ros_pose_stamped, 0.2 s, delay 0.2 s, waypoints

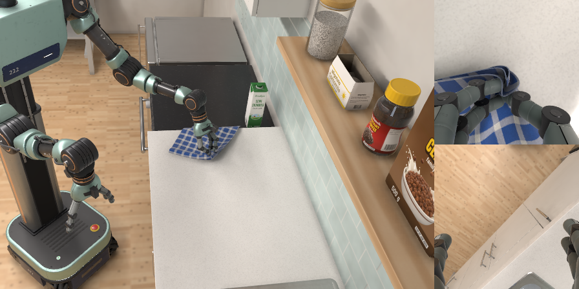R 657 -237 1162, 0 0 -100, 0 100 0, 126, tips 0 -75 146, 12 74 147, -12 74 147. L 649 378 954, 41 -4 -91, -9 -100 0, 0, tips 0 2 145, 12 -12 143, -12 -10 147. Camera 1348 -702 2194, -38 62 -68, 80 59 9
right_pose: {position: {x: 0.6569, y: -0.2369, z: 1.1624}, orientation: {x: 0.000, y: -1.000, z: 0.001, w: 0.001}}
right_gripper: {position: 0.1261}
right_thumb: {thumb_x: 0.0000, thumb_y: -0.0749, thumb_z: 0.1456}
right_index: {index_x: 0.0115, index_y: 0.0736, index_z: 0.1467}
right_middle: {middle_x: -0.0115, middle_y: 0.0736, middle_z: 0.1467}
left_pose: {position: {x: 0.6493, y: 0.3780, z: 0.9536}, orientation: {x: 0.977, y: -0.046, z: 0.208, w: 0.011}}
left_gripper: {position: 0.0000}
left_thumb: {thumb_x: 0.0000, thumb_y: 0.0024, thumb_z: 0.1446}
left_index: {index_x: 0.0115, index_y: -0.0117, index_z: 0.1427}
left_middle: {middle_x: -0.0115, middle_y: -0.0096, middle_z: 0.1470}

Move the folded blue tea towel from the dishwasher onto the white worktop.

right_pose: {position: {x: 0.6569, y: -0.2363, z: 1.1625}, orientation: {x: 0.000, y: -1.000, z: 0.001, w: 0.001}}
left_pose: {position: {x: 0.6726, y: 0.3421, z: 0.9485}, orientation: {x: 0.968, y: -0.016, z: 0.250, w: 0.004}}
left_thumb: {thumb_x: 0.0000, thumb_y: -0.0263, thumb_z: 0.1237}
left_index: {index_x: 0.0115, index_y: -0.0002, index_z: 0.1369}
left_middle: {middle_x: -0.0115, middle_y: 0.0194, middle_z: 0.1320}
